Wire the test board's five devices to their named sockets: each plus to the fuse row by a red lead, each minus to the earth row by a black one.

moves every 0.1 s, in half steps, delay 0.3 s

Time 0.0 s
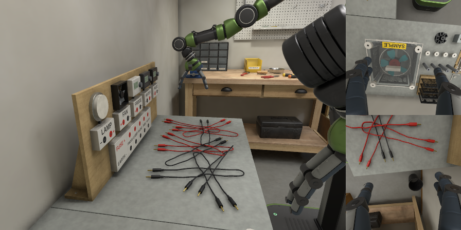C519 R525568562500600500402500520126t500425646i512574647m488574647e588481551 L560562318500600500598500480126t500575645i512426647m488426647e603503385

R506498501 L502498502
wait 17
R503498505499498504500t500501500i500499500m500499500 L501496504500502502500t500499500i500501500m500501500
R494504523495490515500t500509500i500491500m500491500 L487496520499516508500t500491500i500509500m500509500
R486510550491478531500t500512500i500488500m500488500 L467494539496532514500t500488500i500512500m500512500
R483510582490462547500t500511499i500489499m500489499 L450488569495552521500t500489500i500511500m500511500
R489506608492446560500t500510499i500490499m500490499 L440480594492566527500t500489500i500511500m500511500
R515494624500434563500t500511500i500489500m500489500 L443476614492578527500t500489500i500511500m500511500
R546482629510424562500t500512500i500488500m500488500 L451472626490584525500t500489500i500511500m500511500
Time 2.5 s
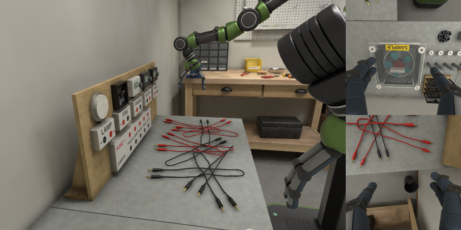C519 R523569567487599495401488511108t500437646i512562647m488562647e594489553 L556562323494600499594505466109t500564646i512438647m488438647e605507390

R588472621522418554500t500512500i500488499m500488499 L468472637489590520500t500489500i500511500m500511500
R622466611532416544500t500512495i500488494m500488494 L483474643487592518500t500489497i500511496m500511496
R649466595538420528500t500512490i500487489m500487489 L502480650486594512500t500489492i500511491m500511491
R663468581542426515500t500513485i500487486m500487486 L518484653485594508500t500488486i500513485m500513485
R672472564542432503500t500512489i500489490m500489490 L533488647484592501500t500488487i500512488m500512488
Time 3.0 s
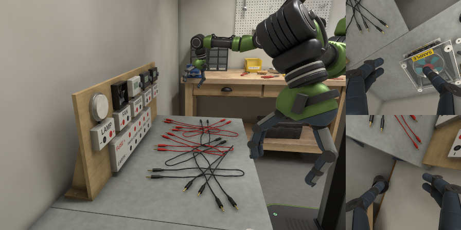C519 R531566592454587485421452461072t500454644i512544645m488544645e622510557 L546557348478598501558514419075t500547645i512455646m488455646e618518410

R676474553543438495500t500511494i500490495m500490495 L543490637484588499500t500489491i500511492m500511492
R678474541541442486500t500510497i500491498m500491498 L546492617484578497500t500489496i500510497m500510497
R679474531542448480500t500506499i500494499m500494499 L544492594486564498500t500491499i500511499m500511499
R675470522539452474500t500506500i500494500m500494500 L533494560492542499500i500505500m500505500
R667470517537458471500t500505500i500495500m500495500 L520498529496522499500t500495500i500505500m500505500
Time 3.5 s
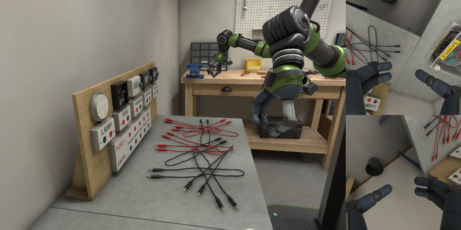C519 R565561606457590488453467418035t500473630i512525631m488525631e649521548 L551554377478597504498504400038t500528630i512474631m488474631e640523427

R646468511531466471500t500502499i500498499m500498499 Lt500498499i500501500m500501500
R621472505526472474500t500508496i500494497m500494497 Lt500493496i500506498m500506498
R581480503517482480500t500503499i500498499m500498499 L500500500t500498499i500501500m500501500
Rt500506498i500495499m500495499 Lt500494497i500504498m500504498
Rt500498502i500501502m500501502 Lt500501501i500500501m500500501
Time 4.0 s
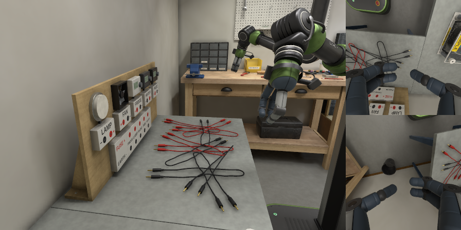C519 R598555610476597501476495403021t500481628i512519630m488519630e667523535 L556554385479598504480500402022t500520628i512481630m488481630e648523430

Lt500502502i500499501m500499501
hold
hold
hold
hold
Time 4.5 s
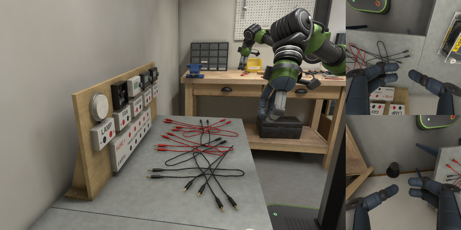C519 R603554610480598504480500402019t500481629i512518631m488518631e669523532 L555554385479598504480500402020t500519629i512482630m488482630e648523430

R504498499 L504498499
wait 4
B504507500
B510519501
B517533502
B523543503
B527549503
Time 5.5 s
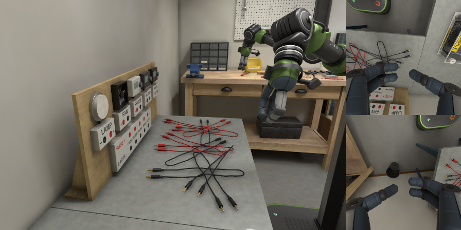C519 R603554609480598504480499402019t500481629i512518631m488518631e667523529 L555553384479598504480499402020t500519629i512482630m488482630e645523427

B528551503
B525547502
B520538502
B514525501
B507511501
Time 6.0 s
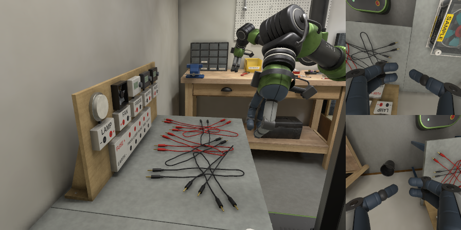C519 R583553586480598504481500402019t500481629i512518631m488518631e649523508 L537554361480598504481500402020t500519629i512482630m488482630e628523406

B506502500
B513500500
B526502500
B537503500
L485510493 B546505500
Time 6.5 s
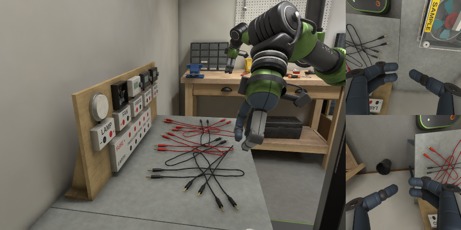C519 R576553579480598504481500402019t500481629i512518631m488518631e641523502 L531553354479598504481500402020t500519629i512482630m488482630e622523400

B553506500
B557506500
B557505500
B555504500
B551504500
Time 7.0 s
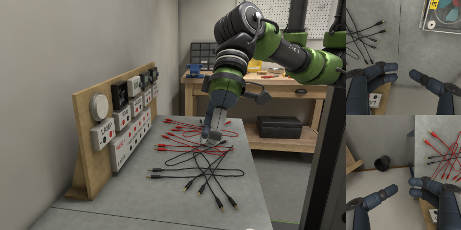C519 R553553581480598504481500402019t500481629i512518631m488518631e617523505 L508554355479598504481500402020t500519629i512482630m488482630e597523402

B544504500
B536504500
B526503500
B515501500
hold
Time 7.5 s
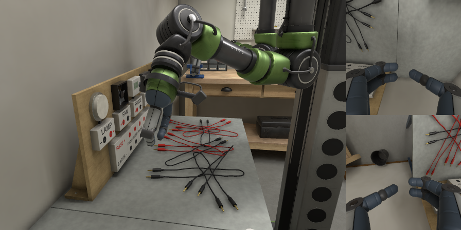C519 R526554585480598504481500402019t500481629i512518631m488518631e592523507 L481554359480598504481500402020t500519629i512482630m488482630e572523405

hold
hold
hold
hold
hold
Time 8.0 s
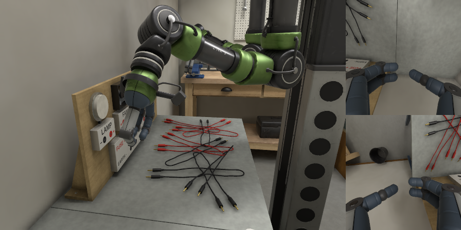C519 R522553585480598504481500402019t500481629i512518631m488518631e589523508 L477553359479598504481500402020t500519629i512482630m488482630e569523406

hold
hold
R506498499
hold
hold
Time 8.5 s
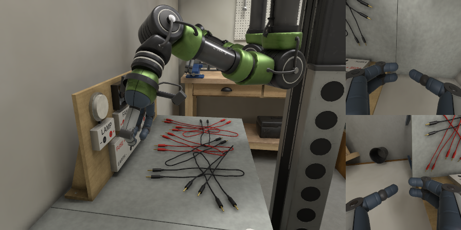C519 R521554585480598504481500402019t500481629i512518631m488518631e588523508 L476554359480598504481500402020t500519629i512482630m488482630e568523406

hold
hold
R502496500 L502496500
R504490499e500490500 L504490499e500490500
R504482499e500484500 L504482499e500484500
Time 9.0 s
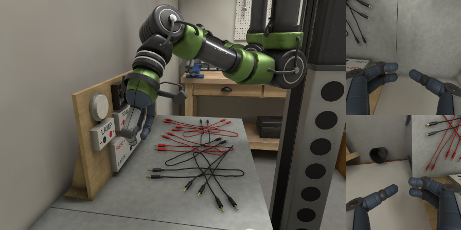C519 R521553585480598504481500402019t500481629i512518631m488518631e588523508 L477554359479598504481500402020t500519629i512482630m488482630e568523406

R504484499e500482500 L504484499e500482500
R502490500 L502490500
hold
hold
hold
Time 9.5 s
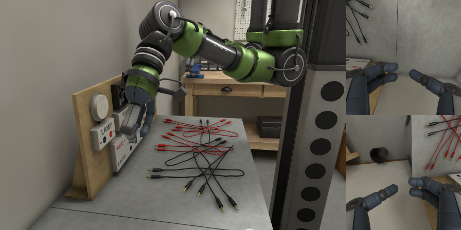C519 R521551585480598504481500402019t500481629i512518631m488518631e588521508 L477551359479598504481500402020t500519629i512482630m488482630e568521406

hold
hold
E490500
E466500
E438500
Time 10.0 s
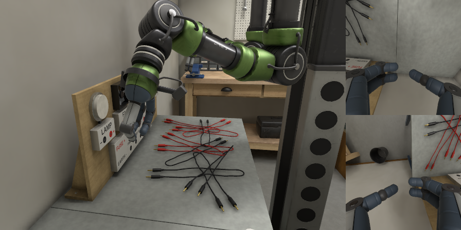C519 R521551585480598504481500402019t500481629i512518631m488518631e588521508 L477551359479598504481500402020t500519629i512482630m488482630e568521406

E421500
E427500
hold
hold
hold
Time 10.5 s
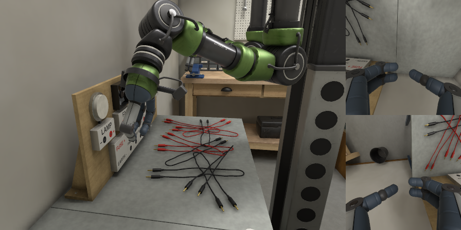C519 R521551585480598504481500402019t500481629i512518631m488518631e588521508 L477551359479598504481500402020t500519629i512482630m488482630e568521406

hold
hold
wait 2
L505516524500498498500
L507534549499496496500
L512558583497492494500
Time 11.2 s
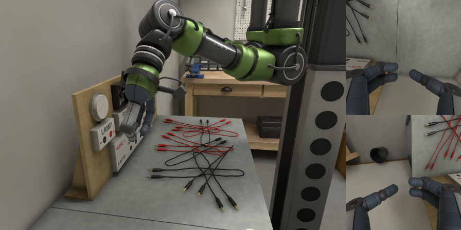C519 R521551585480598504481500402019t500481629i512518631m488518631e588521508 L477551359479598504481500402020t500519629i512482630m488482630e568521406

L514572605497490494500
L518584623497488493500
L517592631498486492500
L518596635498486492500
L516596637498486492500
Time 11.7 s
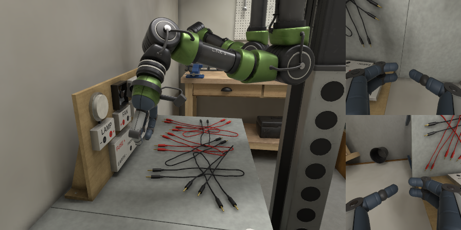C519 R521551585480598504481500402019t500481629i512518631m488518631e588521508 L478562375483599501486499401020t500519629i512482630m488482630e575520405

L516596637498488490500
L516596637500488490500
L517594633500488490500
L516588627500486492500
L515576611500488492500
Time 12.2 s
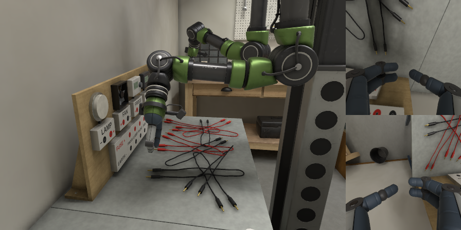C519 R521551585480598504481500402019t500481629i512518631m488518631e588521508 L481582403489599497496497400020t500519629i512482630m488482630e572521401

L512562591501490494500
L509540559
hold
hold
hold
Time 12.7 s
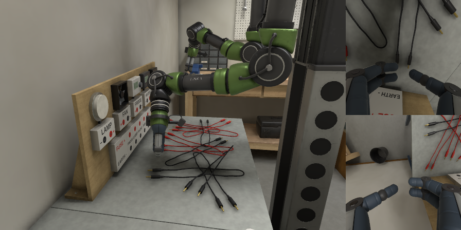C519 R521551585480598504481500402019t500481629i512518631m488518631e588521508 L484597424494600496503496400020t500519629i512482630m488482630e561521405

hold
hold
hold
L500500500
L498500500
hold
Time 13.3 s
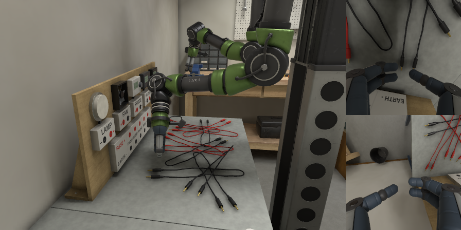C519 R521551585480598504481500402019t500481629i512518631m488518631e588521508 L484598426494600496503497400020t500519629i512482630m488482630e560521405

hold
hold
L502514500
L500530500
L500550500
L500560500
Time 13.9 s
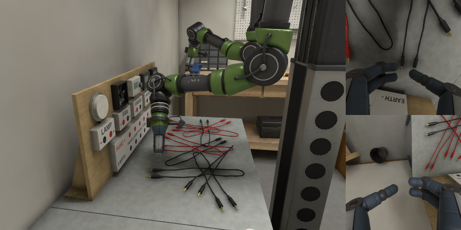C519 R521551585480598504481500402019t500481629i512518631m488518631e588521508 L484598426494600496503497400020t500519629i512482630m488482630e560521405

L500560500
L500554500
L502544500
L502534500
L502524500
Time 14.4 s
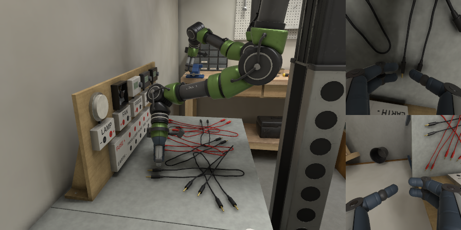C519 R521551585480598504481500402019t500481629i512518631m488518631e588521508 L484610426495600496503497400020t500519629i512482630m488482630e556521407

L502518500
hold
hold
hold
hold
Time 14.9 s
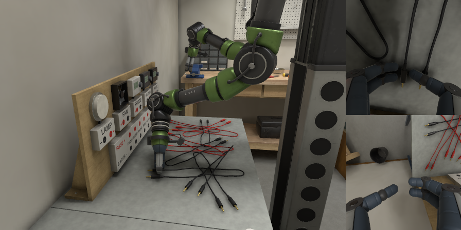C519 R521551585480598504481500402019t500481629i512518631m488518631e588521508 L484615426494600496503497400020t500519629i512482630m488482630e554520409

L502506498502500500500
L502508498i500499501
Lt500499501
hold
hold
Lt500496501i500504501m500505500
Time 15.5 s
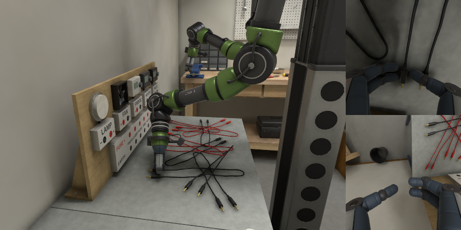C519 R521551585480598504481500402019t500481629i512518631m488518631e588521508 L484615426495600497503497400020t500519629i512482630m488482630e553520409

hold
Lt500496501i500504501m500505500
Lt500496501i500504501m500505500
Li500504501m500505500
Lt500496501i500504501m500505500
Lt500502501i500504501m500499500
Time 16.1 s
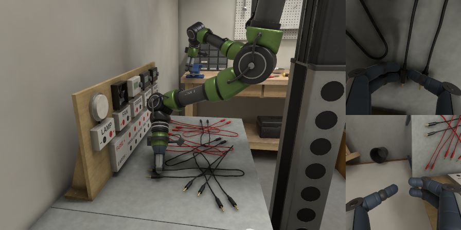C519 R521551585480598504481500402019t500481629i512518631m488518631e588521508 L483615426495600497503497400011t500515628i512486630m488487631e553520409

Lt500501500i500500501m500501499
Lt500497499i500502499m500504498
Lt500492496i500504498m500508496
Lt500489495i500506497m500509496
Lm500508496
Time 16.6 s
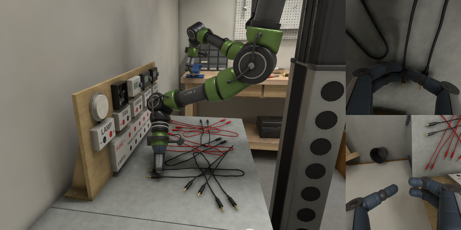C519 R521551585480598504481500402019t500481629i512518631m488518631e588521508 L483615426495600497503497400008t500514628i512490630m488489631e553520409

R502498498 Lt500492496
hold
hold
L504488499
L506468499500502500500
L511438504504506501500
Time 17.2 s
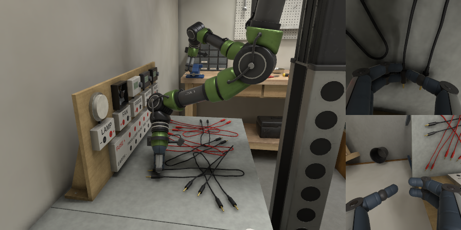C519 R521551585480598504481500402019t500481629i512518631m488518631e588521508 L483615426494600497503497400004t500512627i512490629m488490630e553520409

L518412511509510502500
L533390522515516501500
L541376535518520501500
L536382562520522498500
L521400588520522498500
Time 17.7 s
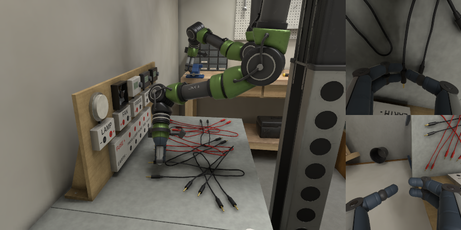C519 R521551585480598504481500402019t500481629i512518631m488518631e588521508 L486603428494600501499501400004t500512628i512490630m488490630e561521404

L496442615520522498500
L473486625520524496500
L449536616522524496500
L435572596522522496500
L432588568518518497500
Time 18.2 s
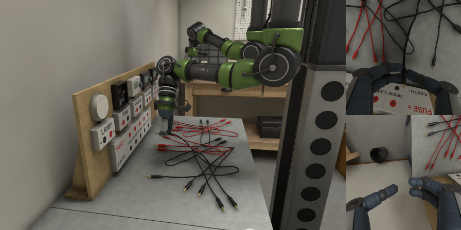C519 R521551585480598504481500402019t500481629i512518631m488518631e588521508 L488586446496599515483514402004t500512628i512490630m488490630e563521403

L438586549512512498500
L449572532
L461554522504502501500
L478534512
hold
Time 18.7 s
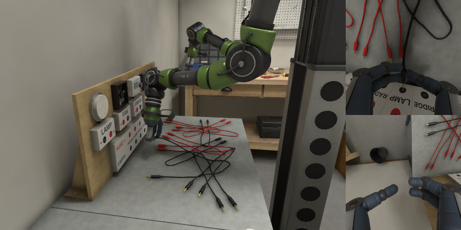C519 R521551585480598504481500402019t500481629i512518631m488518631e588521508 L476602461501597526473525407004t500512628i512490630m488490630e548519415

hold
hold
hold
hold
hold
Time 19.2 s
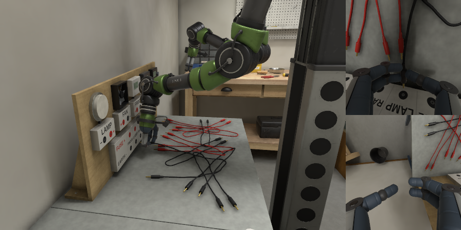C519 R521551585480598504481500402019t500481629i512518631m488518631e588521508 L473606463501596527472526407004t500512628i512490630m488490630e544518417

L500496498
L496494499i500507496m500509495
L493490497
L491488498500500502500
L489488498
L490492500
L488496500
L490502502
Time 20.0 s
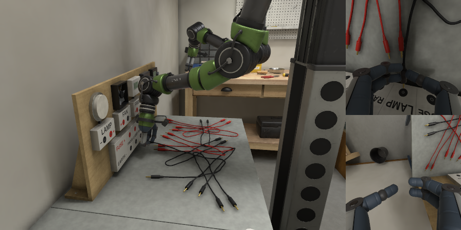C519 R521551585480598504481500402019t500481629i512518631m488518631e588521508 L472605463500596527472526407004t500512628i512490629m488490630e543518417

L490504502
L491504504
L491504504
L492504502
L494502501
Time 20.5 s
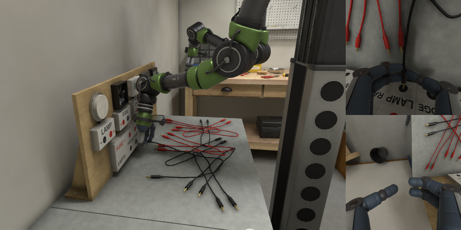C519 R521551585480598504481500402019t500481629i512518631m488518631e588521508 L469605463500596527472526407004t500512628i512490629m488490630e541517419

L494500499500498502500
L494500501
L492500502501498504500
L492500502
L492500500503500504500
